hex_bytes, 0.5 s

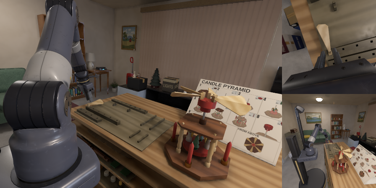R -314 330 871, 16 97 20, 79 -1 -61, 26. Base. Camera 1287, 2 30 95, 100 -7 0

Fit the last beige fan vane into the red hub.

7B98028FF800800800C2C800800800
